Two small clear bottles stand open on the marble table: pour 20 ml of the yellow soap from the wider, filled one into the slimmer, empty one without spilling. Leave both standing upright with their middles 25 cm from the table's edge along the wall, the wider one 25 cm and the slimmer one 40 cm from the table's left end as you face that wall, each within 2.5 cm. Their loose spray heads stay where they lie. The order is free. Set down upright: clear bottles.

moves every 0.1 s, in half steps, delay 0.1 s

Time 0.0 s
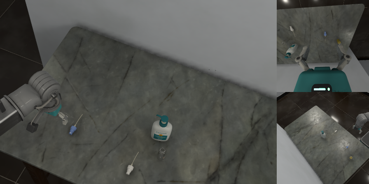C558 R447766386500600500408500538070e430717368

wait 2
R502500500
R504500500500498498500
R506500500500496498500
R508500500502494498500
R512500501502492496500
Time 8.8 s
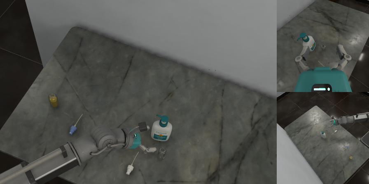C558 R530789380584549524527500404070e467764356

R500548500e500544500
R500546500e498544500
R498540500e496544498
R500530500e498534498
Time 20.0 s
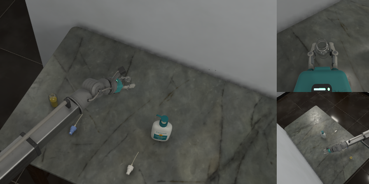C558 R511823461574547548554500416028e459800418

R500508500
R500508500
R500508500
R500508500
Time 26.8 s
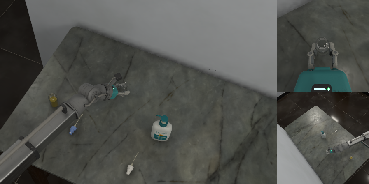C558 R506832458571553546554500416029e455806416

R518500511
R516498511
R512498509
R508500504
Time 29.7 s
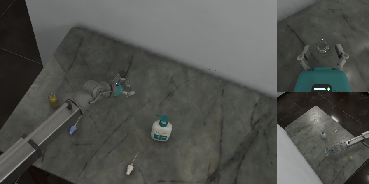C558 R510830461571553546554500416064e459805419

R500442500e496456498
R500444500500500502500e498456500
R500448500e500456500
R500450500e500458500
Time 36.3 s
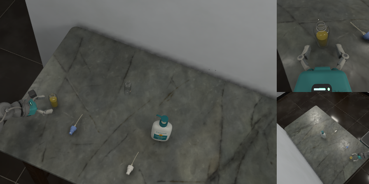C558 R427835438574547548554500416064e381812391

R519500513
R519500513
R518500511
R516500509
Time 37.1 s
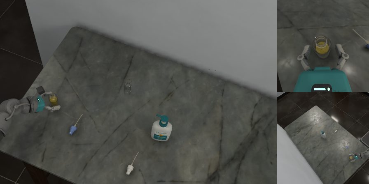C558 R434835442574547548554500416064e387812396

hold
R500500500500500500465
hold
hold
hold
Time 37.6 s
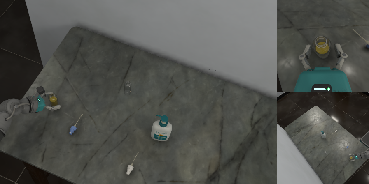C558 R434835442574547548554500416056e388812396

hold
hold
hold
hold
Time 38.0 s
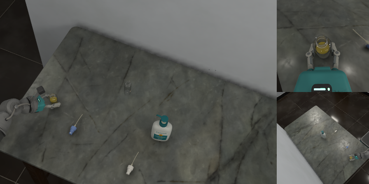C558 R434835442574547548554500416035e388812396

hold
R500500500500500500490
hold
hold
hold
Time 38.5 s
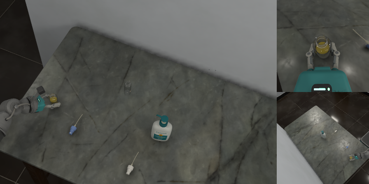C558 R434835442574547548554500416035e388812396

hold
R500494500
R500482500e500482500
R500464500e498468500
R500454500e498458498
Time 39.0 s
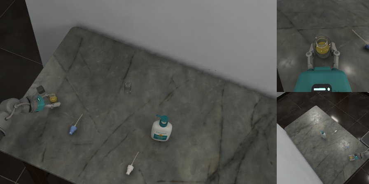C558 R434833442574547548554500416035e388810396

R500450500e498454498
R500458500e500458498
R500472500e500472498
hold
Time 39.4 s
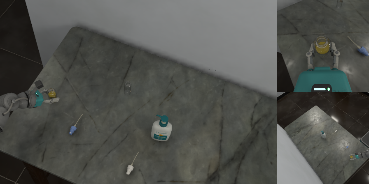C558 R434824442574547548554500416035e388801396

hold
hold
hold
hold
R502500500
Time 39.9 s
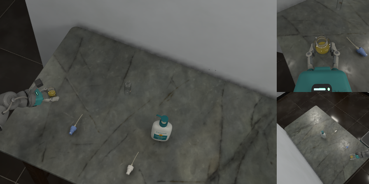C558 R434822442574547548554500416035e388799396

R504500502
R506500506
R508500508
R512500511
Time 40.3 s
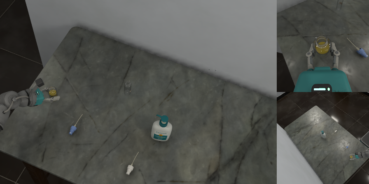C558 R435823443574547548554500416035e388799397

R513500513
R515500513
R517498515
R519498515
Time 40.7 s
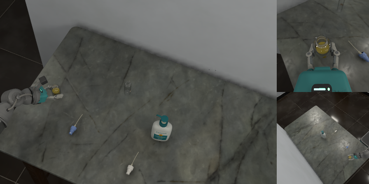C558 R438823446574547548554500416035e391799399

R521500517
R521500517
R523500517
R525500517
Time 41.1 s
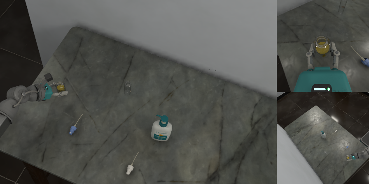C558 R442823450574547548554500416035e395799403

R525500519
R525500521
R527500519
R529500519
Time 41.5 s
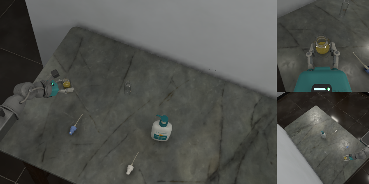C558 R448823454574548548554500416035e400799408

R531498519
R531498519
R529500519502500500500
R529502521502500502500
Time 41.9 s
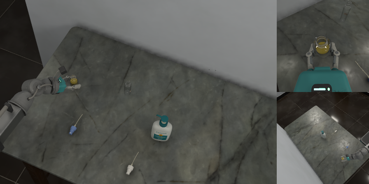C558 R455822459574547548554500416035e407799412

R529502519504500504500
R529502519504500504500
R529504519504500506500
R529504519506500506500
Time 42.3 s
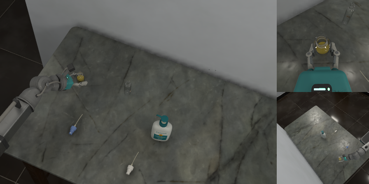C558 R461823463572549549554504416035e413799417

R529504517508500508500
R529504515508500508500
R529504515508500508500
R527504515508500510500
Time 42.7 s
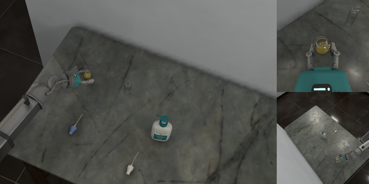C558 R468824467569551551553512416035e421799420

R525506515508500510500
R525506513508500510500
R526504511509500512500
R526504511511500513500
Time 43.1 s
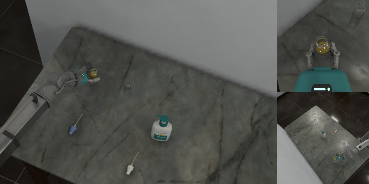C558 R473825470566553554552520417035e428799422

R524504511511500513500
R524504509509500512500
R524504507509500512500
R522502505511500515500
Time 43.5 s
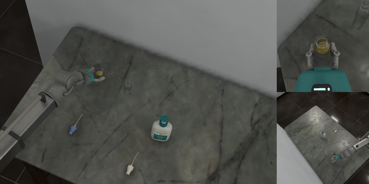C558 R479826472560555558549532419035e435799423

R520502505511500515500
R520502505511500515500
R520502503511500515500
R520500501511500515500
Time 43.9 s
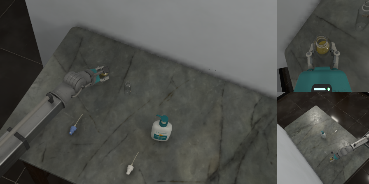C558 R484827474554556563545545422035e442799423

R518500501511500515500
R518500501511500515500
R516498501511500515500
R516498501511500513500
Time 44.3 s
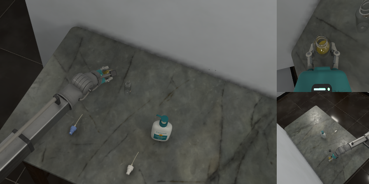C558 R488827474547556568539556427035e449799421

R514498499509500512500
R514498497509500512500
R512496497509500512500
R512496497509500512500
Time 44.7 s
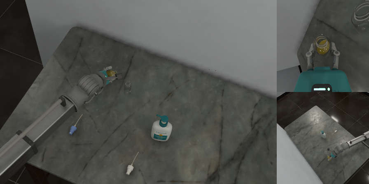C558 R491827474542555572533565431035e454799420

R510496498509500512500
R510496496508500510500
R510496496508500508500
R508496496506500508500
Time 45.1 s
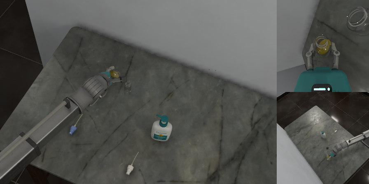C558 R493826473537554575527571436035e458799418

R506498496506500508500
R506498496506500506500
R504498498504500504500
R504498500504500504500
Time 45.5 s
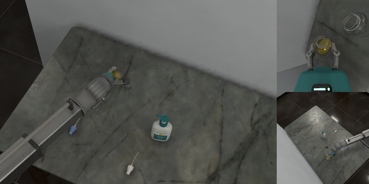C558 R495826473534553578523576439035e461800416

R502496498
R502498498500500502500
hold
hold
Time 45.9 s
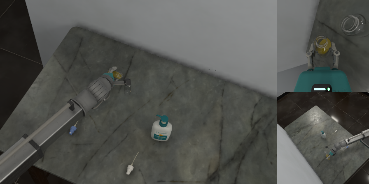C558 R495825472533553578521577439035e462800415

hold
hold
R500498498502500502500
R502498498
R502498498502500502500
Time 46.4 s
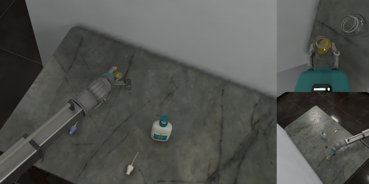C558 R495825472533552579521577440035e462799415

R502498498504500504500
R502498498504500506500
R504498498504500506500
R504498498504502506500
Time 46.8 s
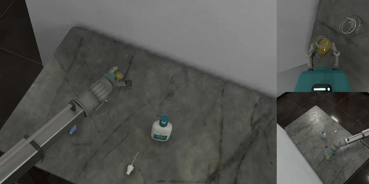C558 R496825472531552580518579442035e464799415

R504496496504502506500
R504496496506500506500
R504496496506500506500
R502498496506500508500
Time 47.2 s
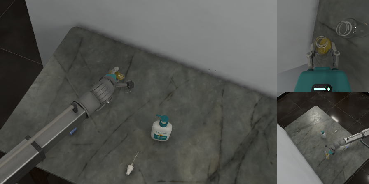C558 R497824471529550581514582444035e465799413

R504498496504500508500
R506496496504500508500
R504496496506500508500
R504496494506500506500
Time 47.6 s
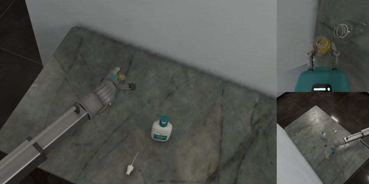C558 R498824471526549583508584447035e468799412

R504496494504502506500
R504496496504502506500
R504498498502500506500
R504498498502500506500
